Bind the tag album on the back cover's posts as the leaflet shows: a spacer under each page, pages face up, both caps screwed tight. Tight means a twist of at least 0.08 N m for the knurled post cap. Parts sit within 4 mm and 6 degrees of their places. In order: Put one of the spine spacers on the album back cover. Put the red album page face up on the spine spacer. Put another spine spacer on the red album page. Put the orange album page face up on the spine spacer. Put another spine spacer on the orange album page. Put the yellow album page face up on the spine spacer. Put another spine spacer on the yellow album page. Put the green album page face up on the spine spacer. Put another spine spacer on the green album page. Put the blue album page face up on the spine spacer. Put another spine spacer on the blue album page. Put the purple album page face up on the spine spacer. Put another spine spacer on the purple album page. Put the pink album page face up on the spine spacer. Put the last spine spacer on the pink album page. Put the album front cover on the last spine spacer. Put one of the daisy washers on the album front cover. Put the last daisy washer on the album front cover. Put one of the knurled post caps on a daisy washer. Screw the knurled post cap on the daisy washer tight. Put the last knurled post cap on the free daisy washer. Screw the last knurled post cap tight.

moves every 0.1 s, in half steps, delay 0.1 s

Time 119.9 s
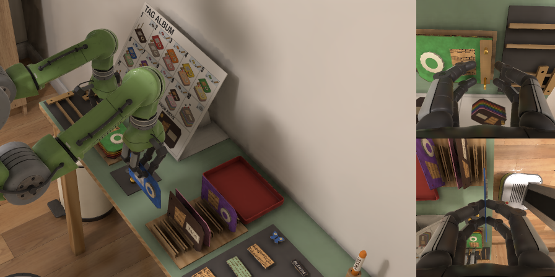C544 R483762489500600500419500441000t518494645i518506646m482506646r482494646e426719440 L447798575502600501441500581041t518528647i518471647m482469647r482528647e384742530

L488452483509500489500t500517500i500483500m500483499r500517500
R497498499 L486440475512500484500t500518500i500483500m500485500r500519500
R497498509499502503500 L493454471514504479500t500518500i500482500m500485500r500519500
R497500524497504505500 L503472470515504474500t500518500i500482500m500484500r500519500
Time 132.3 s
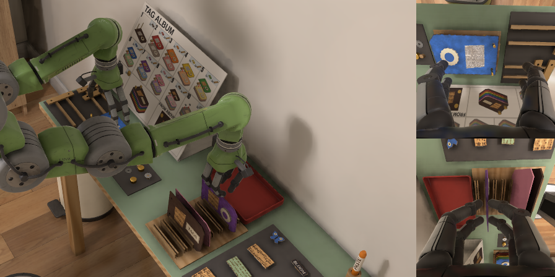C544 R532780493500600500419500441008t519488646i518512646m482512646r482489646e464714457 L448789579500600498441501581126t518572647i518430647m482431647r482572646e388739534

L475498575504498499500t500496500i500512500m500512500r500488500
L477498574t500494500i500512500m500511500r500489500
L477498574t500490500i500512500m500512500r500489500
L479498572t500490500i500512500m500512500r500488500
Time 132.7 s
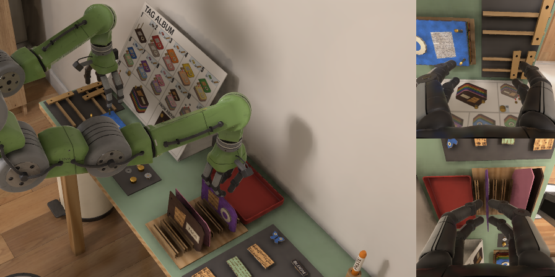C544 R532780493500600500419500441008t519488646i518512646m482512646r482489646e464714457 L444789594500600499441501580107t518566647i518442647m482443647r482560647e389736542

L482502562t500491500i500512500m500512500r500489500
L485508551t500492500i500512500m500512500r500489500
L487518538t500492500i500512500m500512500r500488500
L488528527t500491500i500512500m500512500r500488500
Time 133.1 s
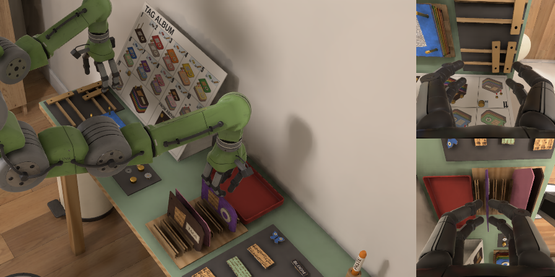C544 R532780494500600500419500441008t519488646i518512646m482512646r482489646e464714457 L440792608500600499441501580078t518553647i518458647m482459647r482545647e391733549

L490536516t500490500i500512500m500512500r500488500
L494538508t500490500i500512500m500512500r500488500
L497534503t500490500i500512500m500512500r500488500
L498526501t500489500i500511500m500511500r500488500
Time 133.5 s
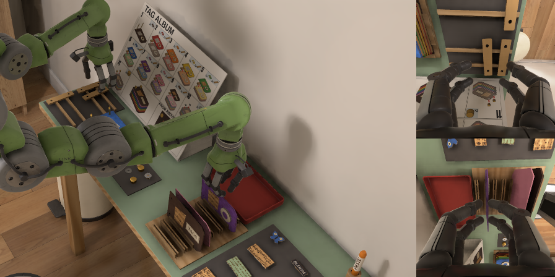C544 R532780493500600500419500441008t519488646i518512646m482512646r482489646e464714457 L439800611500600499441501580052t518540647i518472647m482473647r482531647e391733551

L497514499502500499500t500488500i500505500m500505500r500489500
Lt500488500i500504500m500504500r500494500
Lt500487500r500496500
L499498498t500497499i500506499m500506499r500495499
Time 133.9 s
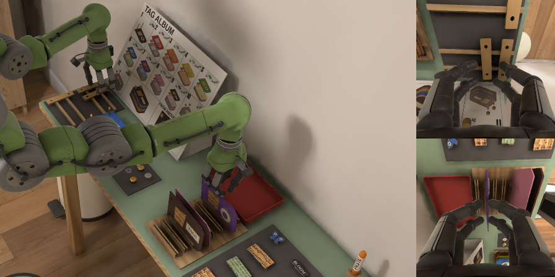C544 R532780493500600500419500441008t519488646i518512646m482512646r482489646e464714457 L439802611500600500441500581031t518526647i518479647m482479647r482521647e391734551

Lt500495498i500512497m500511497r500489497
Lt500495500i500502500m500501500r500498500
Lt500495499i500501499m500502499r500498499
Lt500500501i500496502m500496502r500504502
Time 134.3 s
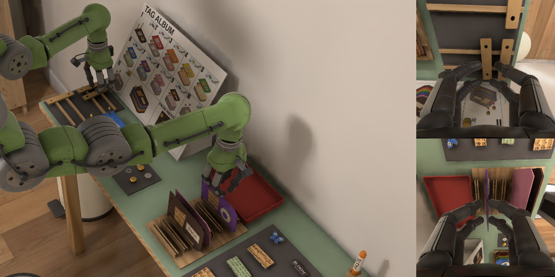C544 R532780493500600500419500441008t519488646i518512646m482512646r482489646e464714457 L439802611500600500441500581019t518519646i518484646m482485646r482515646e391734551

Lt500501500i500498501m500498501r500502501
Lt500499501i500498501m500497501r500503501
Lt500498500
Lr500501500
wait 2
R495508497 L497504497500496500500t500502500i500497500m500498500r500502500
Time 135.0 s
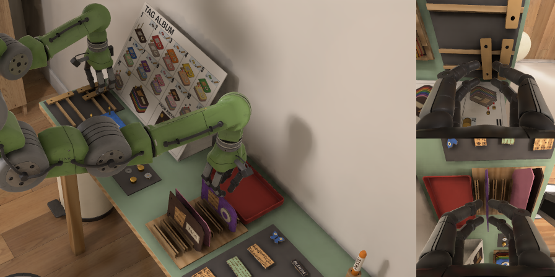C544 R532780493500600500419500441008t519488646i518512646m482512646r482489646e464714457 L439802611500600500441500580020t518519646i518482647m482482647r482518647e391734551

R492518496 L497510497500492500500
R492524496 L497514499500490500500i500498500
R494526495 L499512498502492499500
R497522497 L501512496
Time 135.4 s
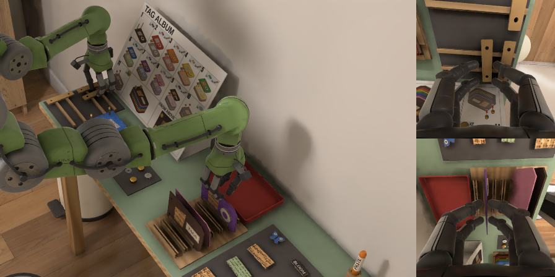C544 R531785493500600500419500441008t519488646i518512646m482512646r482489646e463716456 L438805611500600500436500577025t518520647i518480647m482480647r482520647e391734551

R497518497 L501510496500498500500
L503508495
L504506492
L502502493
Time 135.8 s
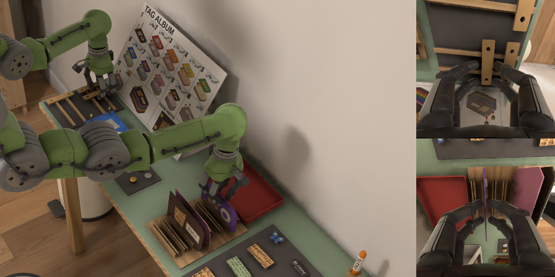C544 R531788493500600500419500441008t519488646i518512646m482512646r482489646e463717456 L439808610500600500435500576025t518521647i518480647m482480647r482520647e391734550

R497500499
hold
Rt500505500i500496500m500495500r500504500 Lt500495500i500505500m500505500r500495500
hold
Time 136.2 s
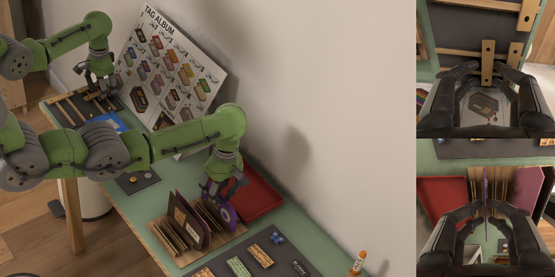C544 R531788493500600500419500441008t519488646i518512646m482512646r482489646e463717456 L439808610500600500435500576025t518520647i518480647m482480647r482520647e391734550

Rt500505500i500495500r500505500 Lt500495500i500505500m500505500r500495500
Rt500504500i500495500m500495500r500505500 Lt500499499i500502499m500502499r500498499
Rt500501500i500499500m500499500r500502500 Lt500495498i500509497m500509497r500491497
Rt500505497i500492496m500492496r500507496 Lt500490495i500516493m500516493r500484493
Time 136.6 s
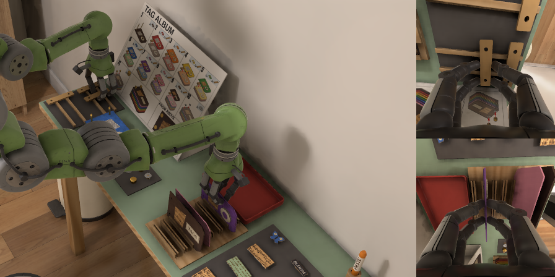C544 R531788493500600500419500441000t519493647i518508647m482508647r482493647e463717456 L439808610500600500435500576017t518517646i518483646m482483647r482516647e391734550

Rt500510494i500485492m500485492r500514492 Lt500486494i500519491m500520491r500480491
Rt500514492i500481489m500480489r500519489 Li500518492
Rt500513493i500482490 Lt500488495
Rt500512494i500482491r500518491 Lm500518492
Rr500517491
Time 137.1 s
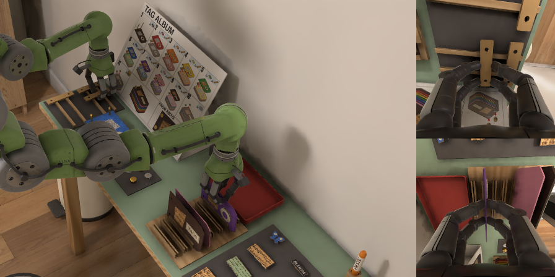C544 R531788493500600500419500441000t519494646i518507646m482507646r482494646e463717456 L439808610500600500435500576014t518516646i518485646m482485646r482515646e391734550

Rm500482491
hold
R499490498 L499492498
R499478498 L499482498
R497460499 L499466498
R497440497 L497446499
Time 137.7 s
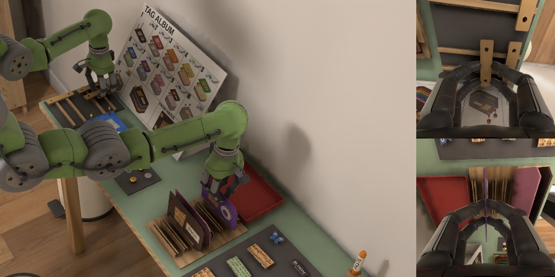C544 R531784493500600500419500441000t519494646i518507646m482507646r482494646e463716456 L440804610500600500435500576014t518516646i518485646m482485646r482515646e391734550

R494422502 L499430492
R489408512 L502420480
R476418531 L508430458498502501500
R457444558 L514456431498506501500
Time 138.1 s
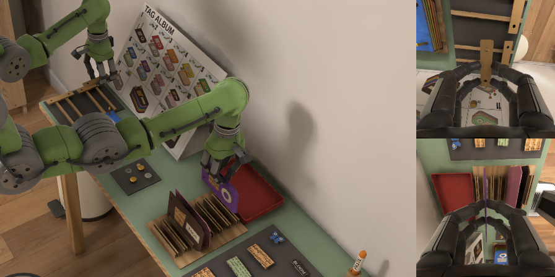C544 R527765498501600500419501441000t519494646i518507646m482507646r482494646e461711457 L441787604501600501436500577014t518516646i518485646m482485646r482515646e390734547

R448470569 L516480413498506501500
R452486566 L518494406498506501500
R460496553 L520498410498506501500
R472500536 L516500419498504501500
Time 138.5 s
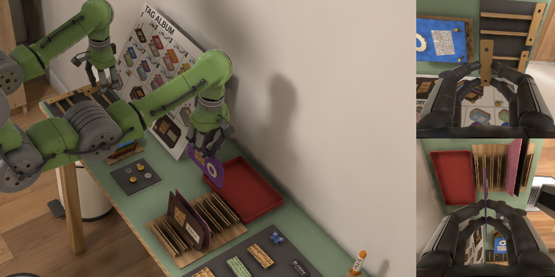C544 R517762511500600500419500441000t519494646i518507646m482507646r482494646e457709463 L445786585500600501440500580014t518516646i518485646m482485646r482515646e387737536

R483500520 L513504435498504501500
L510512451
L507518468500502500500
L501522485
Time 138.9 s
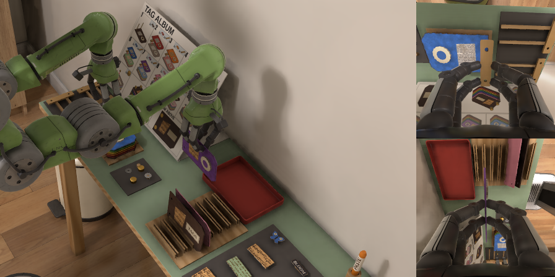C544 R516762513500600500419500441000t519494646i518507646m482507646r482494646e457710465 L447788576500600501441499581014t518516646i518485646m482485646r482515646e385739531

R497498499 L499518496
L497508499
hold
hold
